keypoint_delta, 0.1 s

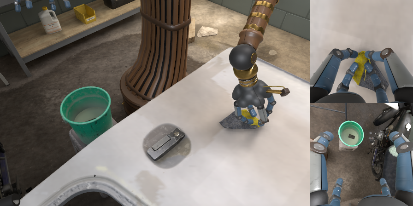R -504 446 975, 3 88 -48, -100 3 -2, 195, tips 0 -110 179, 109 0 179, 0 109 179, -109 0 179. L 367 715 546, 38 91 -16, 14 -23 -96, 35, tips 0 27 179, 27 0 179, 0 -27 179, -27 0 179. Camera 1599, -3 75 66, 100 4 0

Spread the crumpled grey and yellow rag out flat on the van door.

R500500500500500500500500500 L510492499500500504501498496t500500500i500500500m500500500r500500500
